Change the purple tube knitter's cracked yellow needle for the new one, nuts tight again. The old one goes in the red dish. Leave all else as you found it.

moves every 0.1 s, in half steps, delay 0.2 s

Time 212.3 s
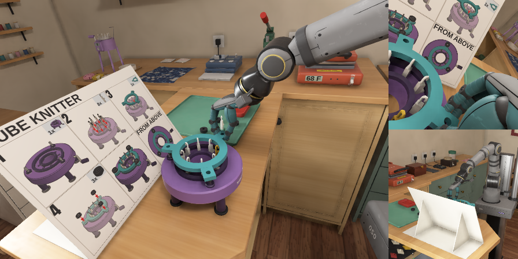C531 R509572364488599491434499575017t514524604i519554605m505554605e595501309

R500480500
R500478500
R500478500
R498478501
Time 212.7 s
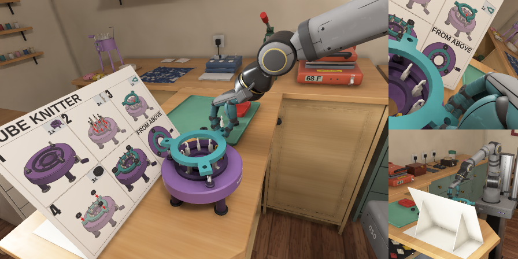C531 R509569364488599491434499575017t515524604i519554605m505554605e596500309

R498482501
R500484503
hold
hold
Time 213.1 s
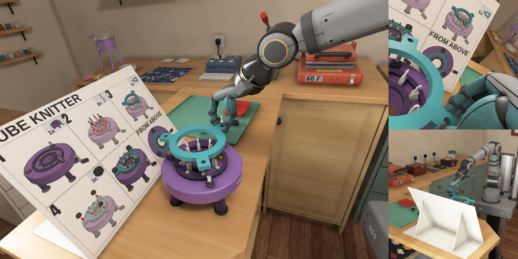C531 R509566364488599491434499575017t515524604i518554605m505554605e597500309

hold
hold
R499496496500502500500
R497492490500506500500
R495488481500510500500
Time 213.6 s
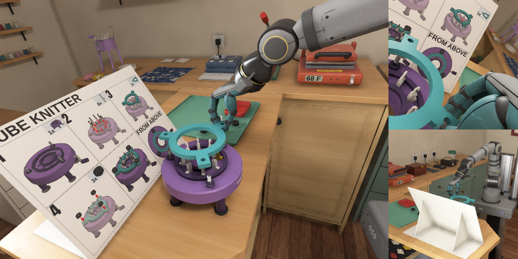C531 R509565364488599491434499575017t516524604i518554605m505554605e598500309

R493484472500514500500
R490484462500518500500
R484488451500522500500
R480492444500524500500
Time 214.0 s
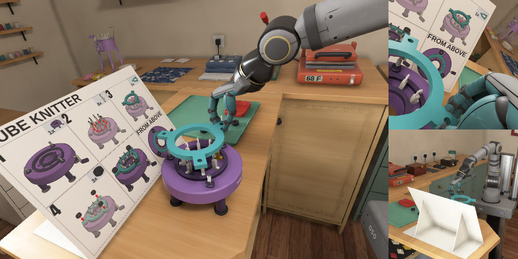C531 R509563362488599491437499578017t516524604i518554605m505554605e599500308

R476494439500526500500t504543473i497468483
R476496437501526502500
R475500435501526502500
R473502432500526500500
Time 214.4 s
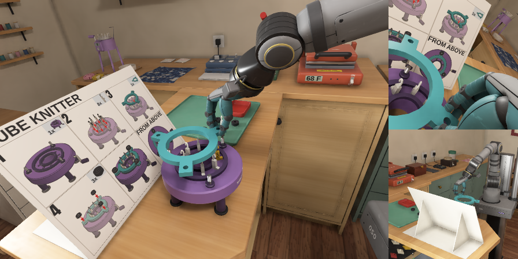C531 R506562353487599493448499585017t516524604i518554606m505554605e599500307

R470502432500526500500
R470500432500526500500
R470500432500526500500
R473502432498526501500
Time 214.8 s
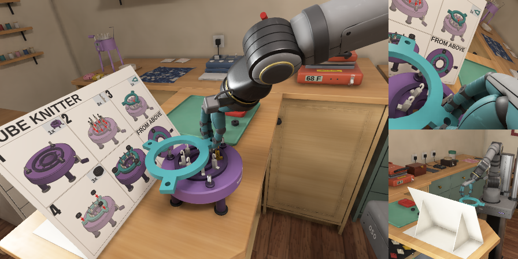C531 R501562342486599495461499592017t515524604i519554606m505554605e596500305

R474502433498526501500
R474502433500526500500
R475500435500526500500
R476502439500526500500
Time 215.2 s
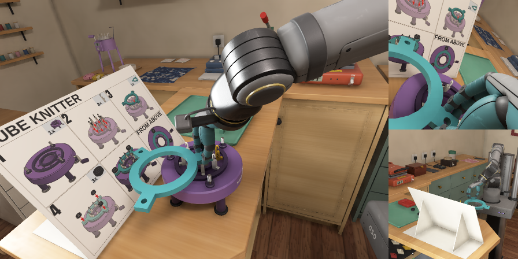C531 R496562332485599497475499597017t515524604i519554606m505554605e589502302

R480502444500526500500
R483506447500522500500
R484510451501518502500
R485528453
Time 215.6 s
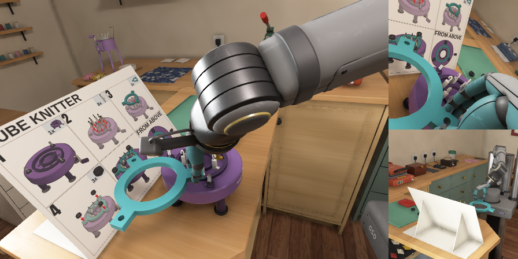C531 R492562321485599500490499599017t515524604i519554606m505554605e582505299

R487544456
R492556468
R495562481
R498564494
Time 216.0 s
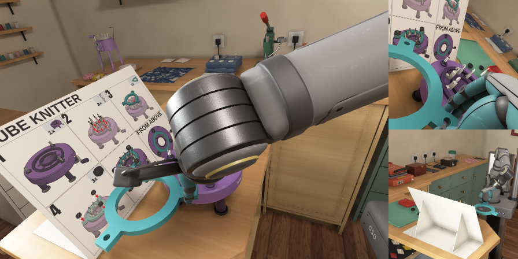C531 R490566313485599501498498600017t515524604i519554606m505554605e577507295

R499564498
R500564500
R500564500
R501566502
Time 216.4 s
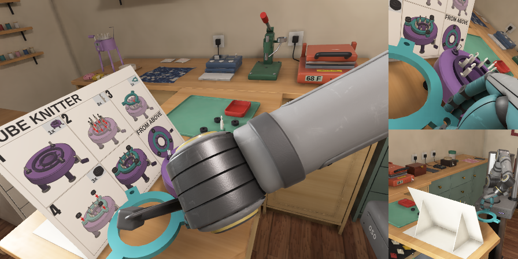C531 R489576311484599502498498600017t515524604i519554606m505554605e574509293

R500566503
R500560503
R501552502
R501540502
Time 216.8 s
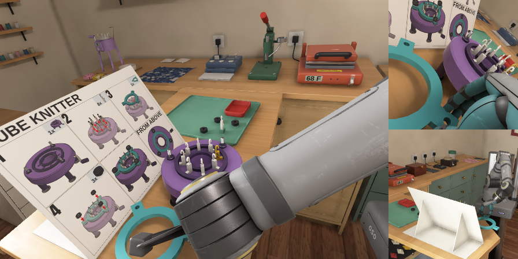C531 R489587311485599502498498600017t515524604i519554606m505554605e571512292

R503530503
hold
hold
hold
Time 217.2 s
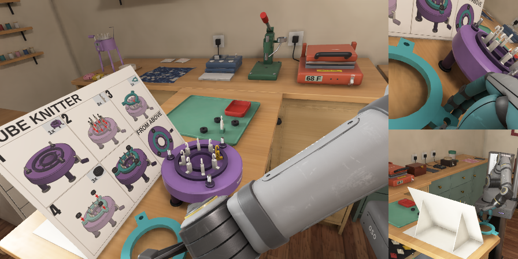C531 R489595311485599501498498600017t515524604i519554606m505554605e568514291

hold
R500506500
R500514500
R501520502
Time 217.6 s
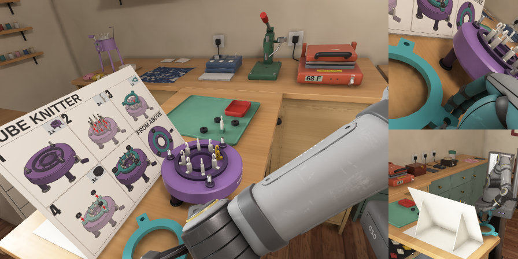C531 R489596311485599501498498600017t515524604i519554606m505554605e568514291

R500520503
R500516503
R501514502
R501510502
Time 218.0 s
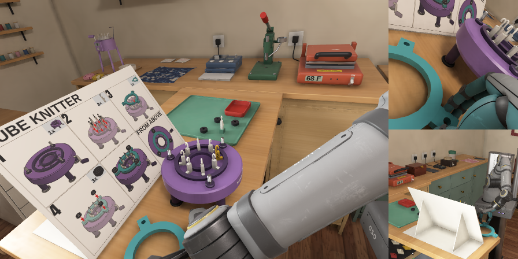C531 R489599311485599501498498600017t515524604i519554606m505554605e567515291

R501508502
hold
hold
hold
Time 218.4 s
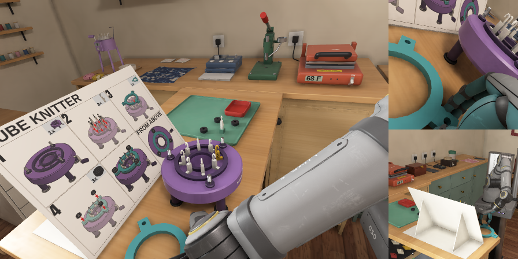C531 R489601311484599501497498600017t515524604i519554606m505554605e567515290

hold
Rt501525490i498483493m499492497
Rt501500500i500499500m500499500
Rt500499500i500501500m500501500
Rt500499500i501502500m501502500
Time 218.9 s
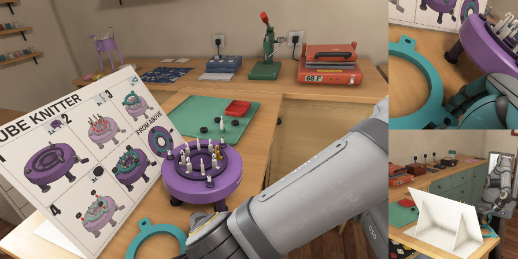C531 R489601311484599501497498600018t514523604i518554606m505554605e566515290

R498500501t500500499i500502500m500502500
Rt500499500i500502500m500503500
Rt499493499i500507499m500509500
Rt499491500i500509499m499514500
Rt499494500i499507500m499514500
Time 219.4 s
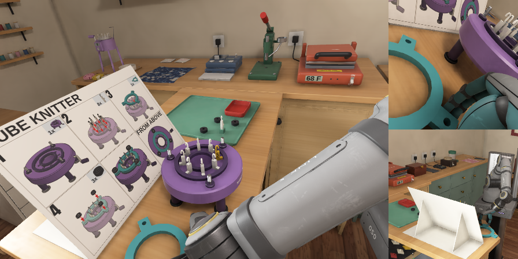C531 R489601311484599501498498600023t515521604i519557606m505556605e566515290

Rt499498500i499503500m498510499
Rm498506499
Rm499498500
Rm500493501
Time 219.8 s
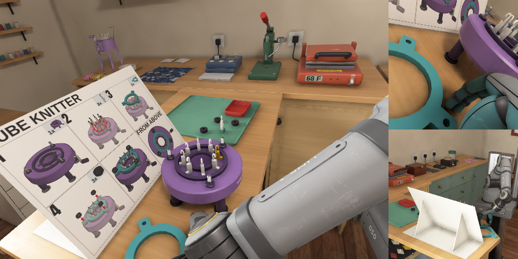C531 R489601311484599501498498600042t514513604i518565606m504571605e566515290

Rm500492501
hold
Rm500496500
R501498502t500499500i500501500m500498500
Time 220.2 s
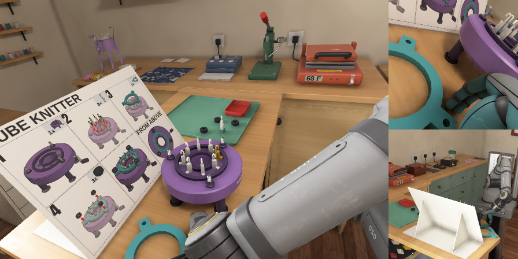C531 R489601311484599502498498600040t513514604i518564605m503567605e566515290

R501490502m500499500
R501476502
R500454500m500501500
R500434497499498498500
